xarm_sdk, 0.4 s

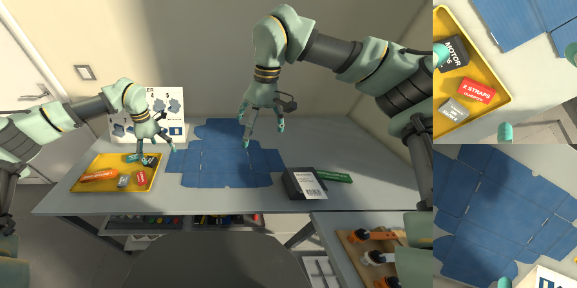R 484 -121 1135, 0 0 -100, 0 100 0, 142, tips 0 -82 147, 71 41 147, -71 41 147. L 538 245 987, 0 -7 -100, 0 -100 7, 118, tips 0 69 149, 57 -33 150, -57 -33 150. Base. Head 0 42. Camera 110 1 1408, 74 0 -67, 0 -100 0
right.set_servo_cartesian([484.1, -120.7, 1135.4, -179.9, -0.1, 180.0])
right.set_gripper_position(850)
right.move_thumb(0.0, -81.8, 146.7)
right.move_index(70.7, 40.8, 146.7)
right.move_middle(-70.7, 40.8, 146.7)
left.set_servo_cartesian([537.8, 245.4, 986.9, 176.0, 0.2, 0.0])
left.set_gripper_position(703)
left.move_thumb(0.0, 69.2, 149.3)
left.move_index(56.8, -32.7, 150.2)
left.move_middle(-56.8, -32.7, 150.2)
base.move(0.0, 0.0, 0.0)
head.move(0.0, 42.0)

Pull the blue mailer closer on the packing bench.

right.set_servo_cartesian([484.3, -121.1, 1135.4, -179.9, 0.0, 180.0])
left.set_servo_cartesian([545.2, 230.2, 917.0, 174.8, 0.3, 0.5])
left.set_gripper_position(810)
left.move_thumb(0.0, 76.1, 146.4)
left.move_index(65.5, -37.6, 146.3)
left.move_middle(-65.5, -37.6, 146.3)
base.move(0.1, -0.3, 0.0)
